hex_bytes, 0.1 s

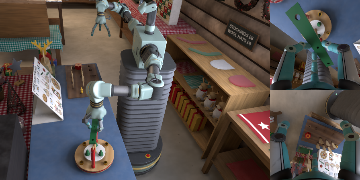R -217 727 1772, 0 100 0, 17 0 -99, 142, tips 0 -82 147, 71 41 147, -71 41 147. L -113 819 779, -2 100 0, -100 -2 -6, 32, tips 0 29 147, 16 -12 145, -19 -12 145. Base. Camera 1066, 6 59 81, 99 -10 0

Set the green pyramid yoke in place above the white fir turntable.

8008008008008008000008008008008008008008008008008007FF81F800800800E13800800800800800800800800800800800800
